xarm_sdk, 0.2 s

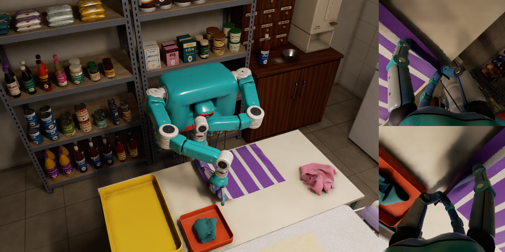R 576 -141 69, 0 -16 -99, 0 99 -16, 0, tips 0 -6 123, 75 0 122, 0 8 123, -75 0 122. L 307 -140 67, 0 -16 -99, 0 -99 16, 0, tips 0 5 122, 75 0 122, 0 -8 122, -75 0 122. Base. Camera 1437 -592 1307, -72 27 -64, 37 93 -2
right.set_servo_cartesian([576.4, -141.3, 68.9, -171.0, -0.3, 179.8])
right.set_gripper_position(0)
right.move_thumb(0.0, -5.6, 123.5)
right.move_index(75.4, 0.0, 122.1)
right.move_middle(0.0, 7.5, 122.6)
right.move_ring(-75.2, 0.0, 121.8)
left.set_servo_cartesian([307.4, -140.5, 66.6, 170.7, 0.0, -0.2])
left.set_gripper_position(0)
left.move_thumb(0.0, 5.4, 122.3)
left.move_index(75.5, 0.0, 121.7)
left.move_middle(0.0, -7.6, 121.7)
left.move_ring(-75.0, 0.0, 121.8)
base.move(0.0, 0.0, 0.0)

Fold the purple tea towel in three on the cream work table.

right.set_servo_cartesian([576.9, -147.5, 72.3, -169.9, 0.1, 179.8])
right.move_thumb(0.0, 8.7, 114.5)
right.move_index(75.2, 0.0, 122.2)
right.move_middle(0.0, -12.2, 110.4)
left.set_servo_cartesian([307.4, -146.6, 70.3, 169.6, -0.3, -0.2])
left.move_thumb(0.0, -6.8, 114.2)
left.move_index(75.7, 0.0, 122.3)
left.move_middle(0.0, 10.0, 110.6)
left.move_ring(-74.7, 0.0, 122.0)
base.move(-0.1, 0.0, 0.0)
